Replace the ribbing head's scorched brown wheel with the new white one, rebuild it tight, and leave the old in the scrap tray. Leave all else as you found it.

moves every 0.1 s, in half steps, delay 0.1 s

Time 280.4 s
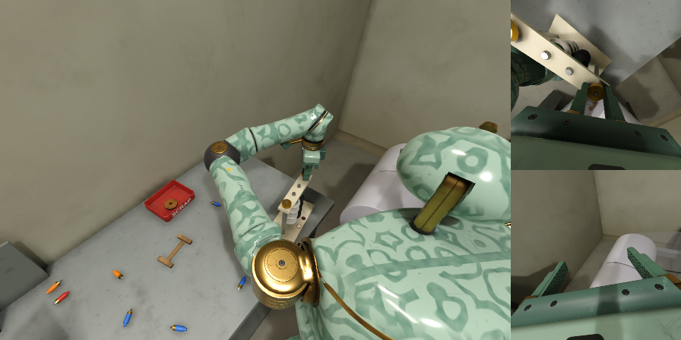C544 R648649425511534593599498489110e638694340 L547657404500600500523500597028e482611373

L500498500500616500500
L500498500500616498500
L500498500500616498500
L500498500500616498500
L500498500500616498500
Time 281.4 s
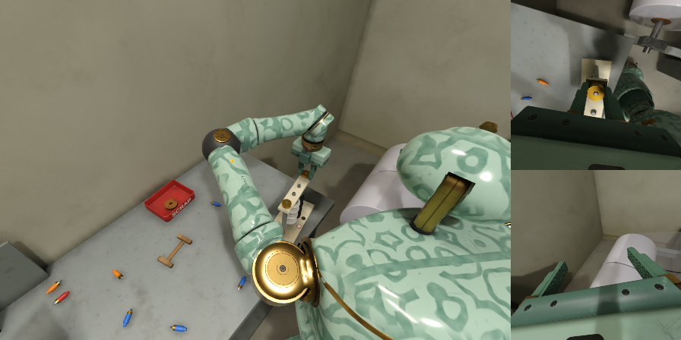C544 R648649425511534593599498489110e638694340 L547658404499600501562501422028e482599370

L500498500499616498500
L500498500500616500500
L500498500500616500500
L500498500498616500500
L500498500498618500500
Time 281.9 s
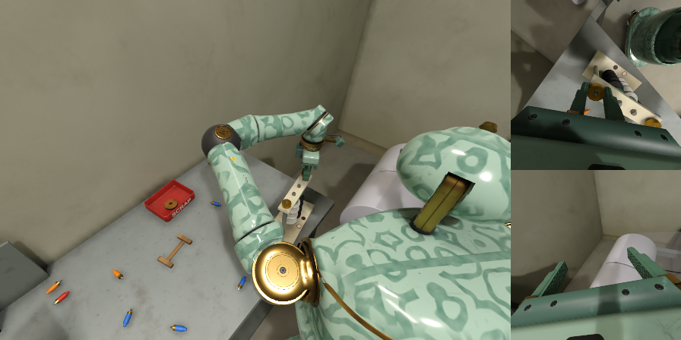C544 R648649425511534593599498489110e638694340 L547658404500600501462501408028e483596370

L500498500498618500500
L500498500500616500500
L500498500500612500500
L500498500500592500500
L500498500500568500515
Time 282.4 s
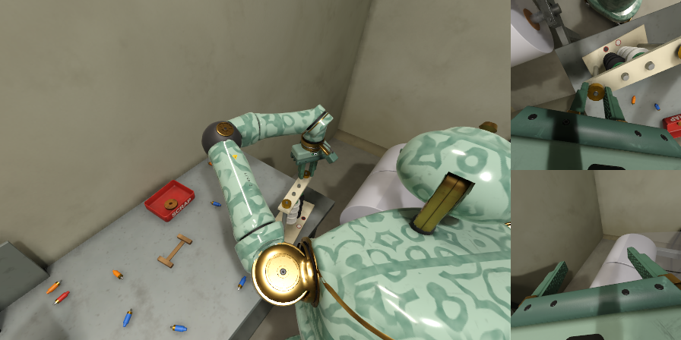C544 R648649425511534593599498489110e638694340 L547658404500600500401500486028e483594369

L500498500500536500500
L500498500500512500500
hold
L500500500500492500500
L500500500500452500500
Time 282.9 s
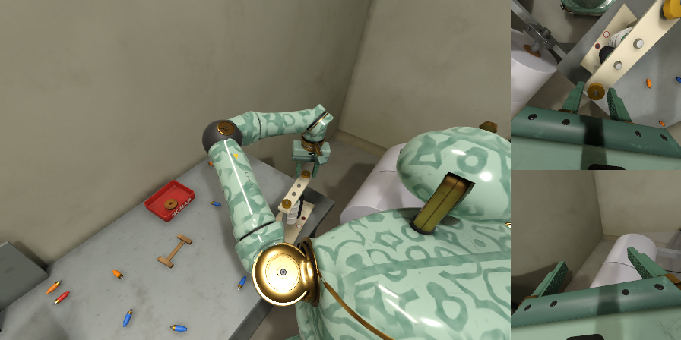C544 R648649425511534593599498489110e638694340 L547658404500600500400500509043e484593369

L500498498500408500500
L500498498500386500500
L500498498500384500500
L500500500500384500500e497520505
L500500500500382500500
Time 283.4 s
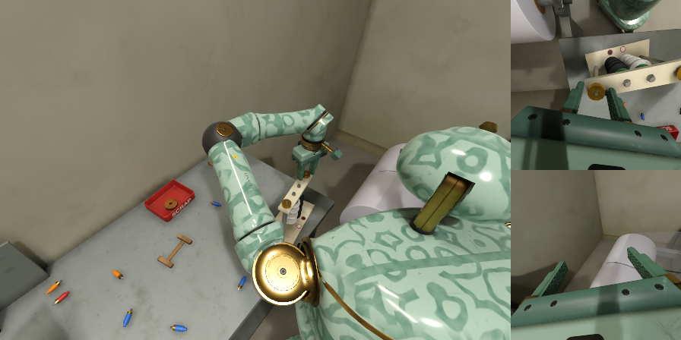C544 R648649425511534593599498489110e638694340 L547658404500600500429500430043e483596370

L499500498500382500500
L499500498500382500500
L500500500501382502500
L500498498500384502500
L500498498500384500500
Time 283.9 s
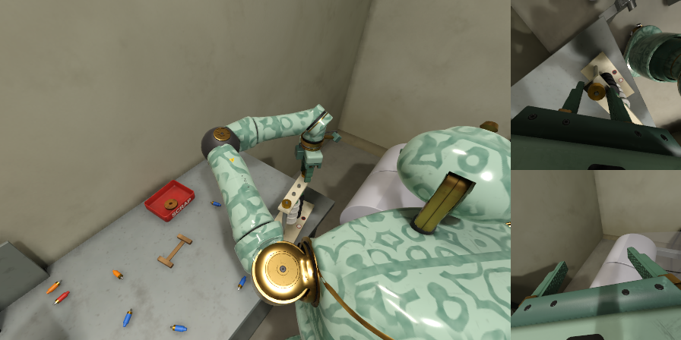C544 R648649425511534593599498489110e638694340 L547658404500600500518500402043e482599370

L500500498502382500500
L500500500501384502500
L500500498500384502500
L500498498500382500500
L500500498500382500500
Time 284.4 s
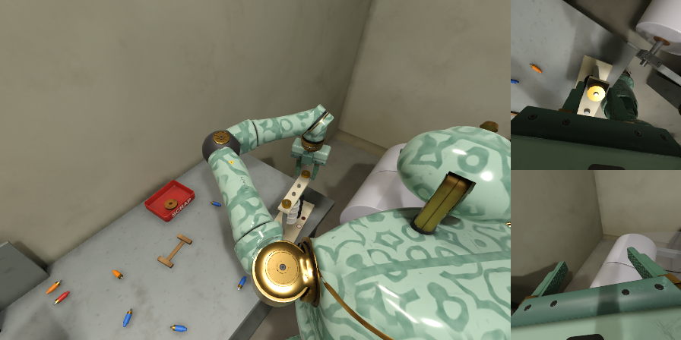C544 R648649425511534593599498489110e638694340 L547658404499600500595501469043e482603371

L500500500500384500500
L500500500500384502500
L500500498500382502500
L500498498501382502500
L500500498501382502500
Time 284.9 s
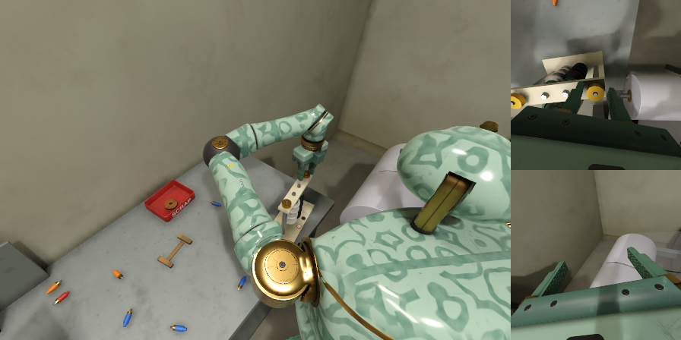C544 R648649425511534593599498489110e638694340 L547658404500600500564501576043e482609372

L500500498500382500500
L500500498500384500500
L499498498500390502500
L500498498500412502500e501524502
L500500500500440500460
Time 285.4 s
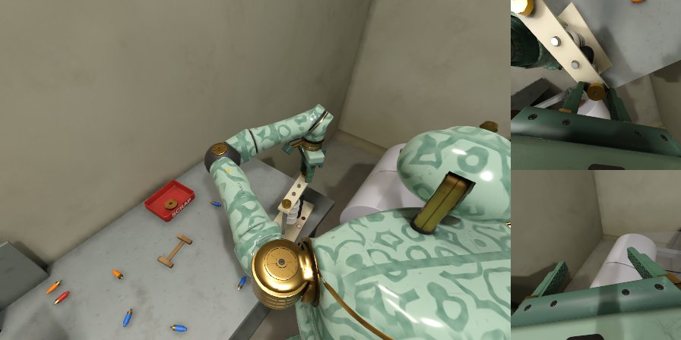C544 R648649425511534593599498489110e638694340 L547658404500600500475500597043e482613373

L500500500500470500460
L500500498500490500469
hold
hold
hold
L500500498500548500500
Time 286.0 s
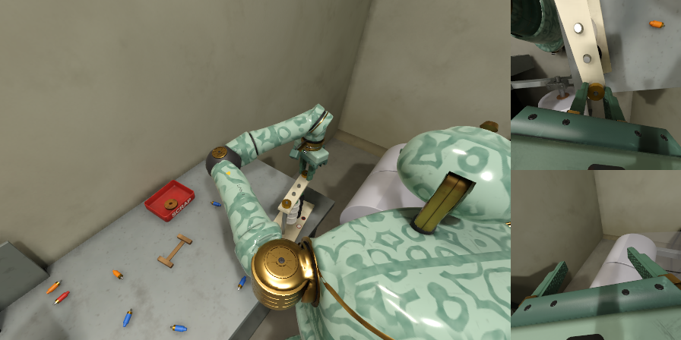C544 R648649425511534593599498489110e638694340 L547658404500600499449501586028e482616373

L500500500500594500500
L500500500500614500500
L500500500500614498500
L500500500500614498500
L500500500500614500500
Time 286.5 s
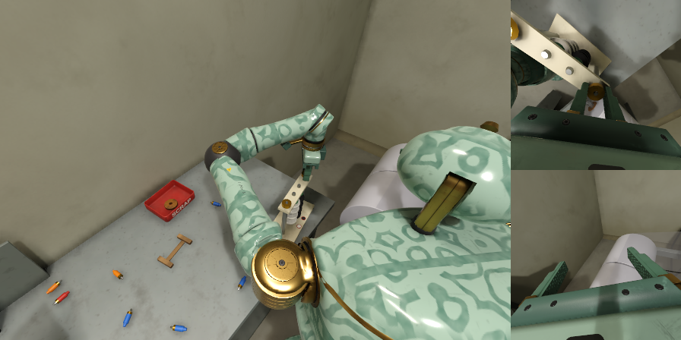C544 R648649425511534593599498489110e638694340 L547658404500600500531500595028e482610372

L500500500500614500500
L500500500500614500500
L500500500500614500500
L500500500500614498500
L500500500500614498500
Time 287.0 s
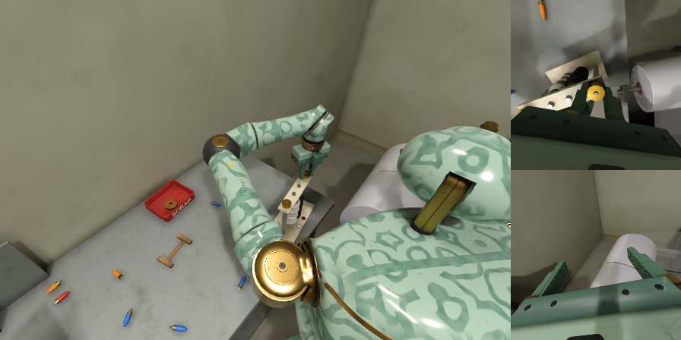C544 R648649425511534593599498489110e638694340 L547658404499600500598501521028e482604371

L500500500500614498500
L500500500499614498500
L500500500499614498500
L500498500500614498500
L500498500500614498500
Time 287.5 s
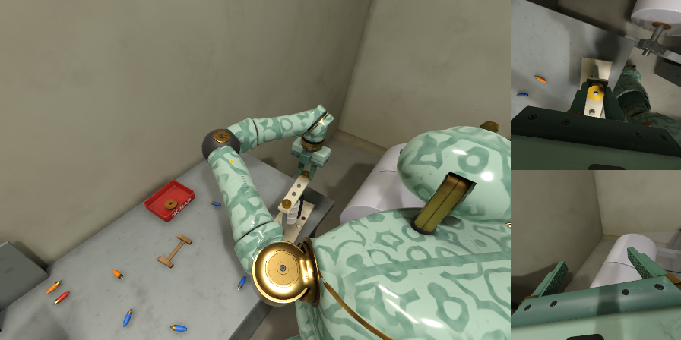C544 R648649425511534593599498489110e638694340 L547658404500600500567501425028e482600370

L502498500500614498500
L502498500498614500500
L502498500498614500500
L500498500498614500500
L500498500499614498500
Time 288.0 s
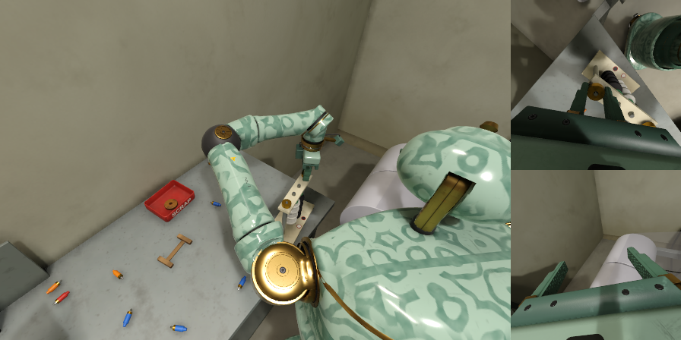C544 R648649425511534593599498489110e638694340 L547658404500600501469501405028e483596370

L500498500498610500500
L500498500500590500500
L500498500500568500500
L500498500500538500500
hold
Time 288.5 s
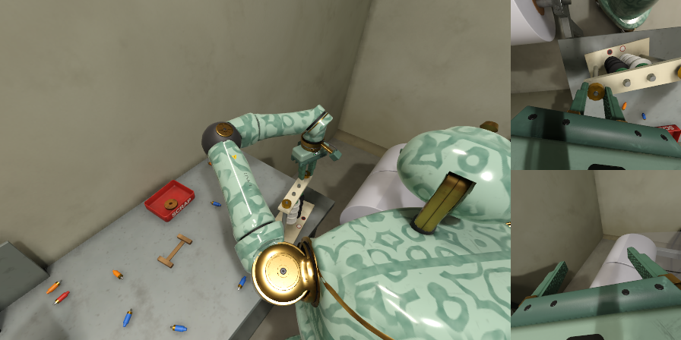C544 R648649425511534593599498489110e638694340 L547658404500600500410500456028e483595369

hold
L502498499500532500500
L502498499500558500500
L500498500500544500500
L500498500500518500500
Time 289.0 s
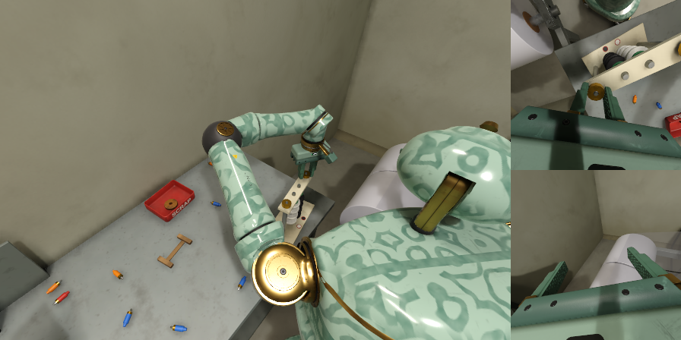C544 R648649425511534593599498489110e638694340 L547658404500600500402500480028e484594369

hold
hold
L500498500500504500517
hold
hold
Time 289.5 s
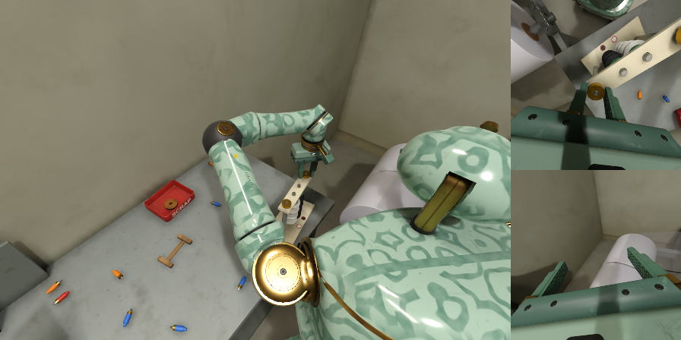C544 R648649425511534593599498489110e638694340 L547658404500600500401500484043e484594369

L500500498
L500486498
L500460498
L500428498500500498540
L500402498500500498540
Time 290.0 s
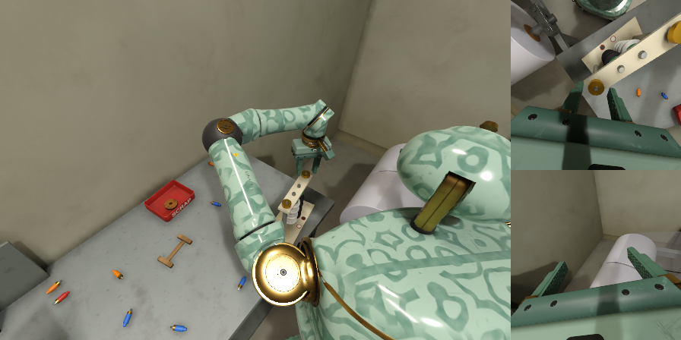C544 R648649425511534593599498489110e638694340 L547650404501600500401501484056e484590368

L500400500500500500540
L502414499500500500526
L500438498
L500460500
L500478500
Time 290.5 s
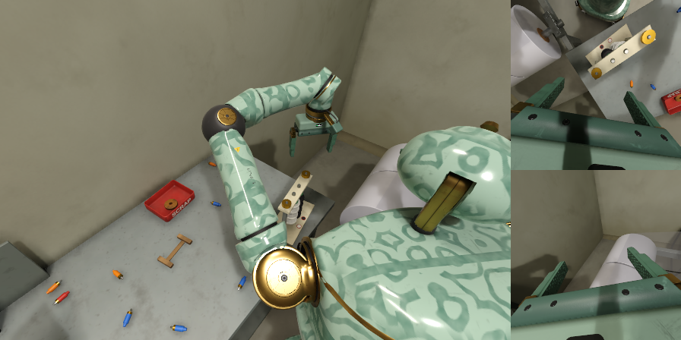C544 R648649425511534593599498489110e638694340 L547631404501600500401501484110e486581363

hold
hold
hold
hold
hold
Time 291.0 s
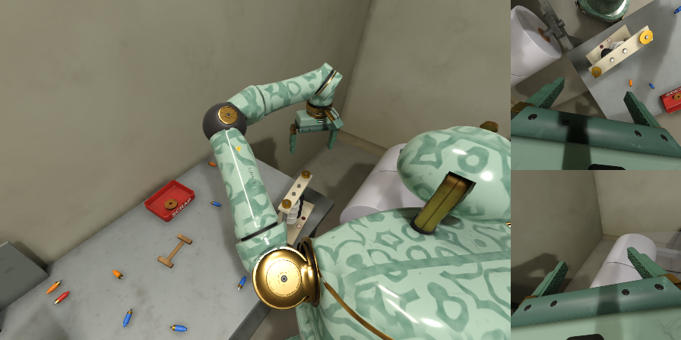C544 R648649425511534593599498489110e638694340 L547629404501600500401501484110e487579363

hold
hold
hold
hold
hold
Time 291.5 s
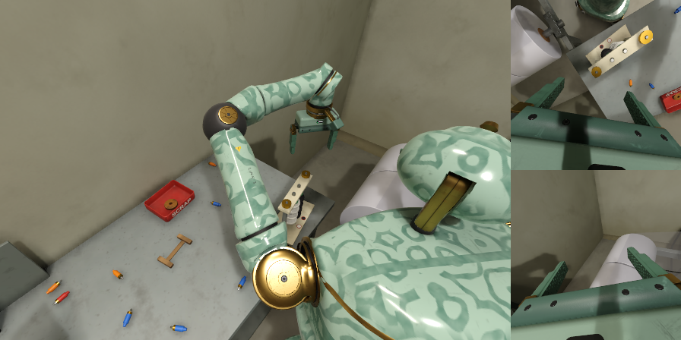C544 R648649425511534593599498489110e638694340 L547629404501600500401501484110e487579363

done
